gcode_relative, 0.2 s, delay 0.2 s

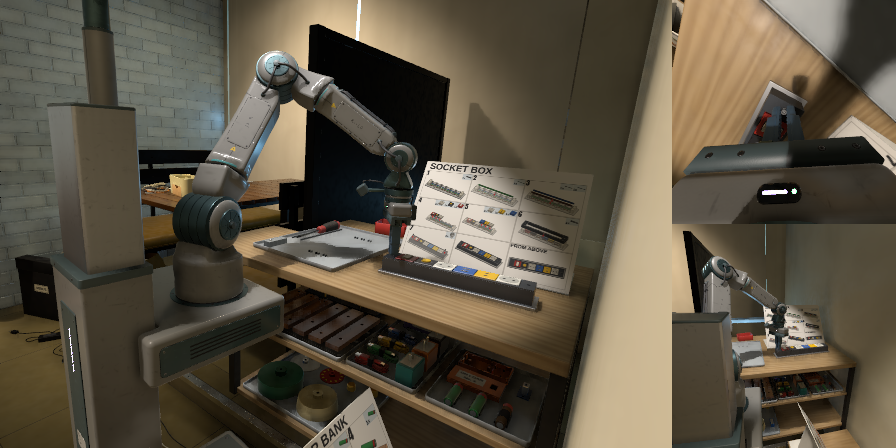R 422 -241 58, 1 0 -100, 72 69 1, 8. Base. Camera -367 -729 323, 74 64 -22, 66 -75 5

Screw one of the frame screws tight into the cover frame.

G91 G1 X0.5 Y0.0 Z0.0 A0.0 B0.1 C-0.9 S6.2
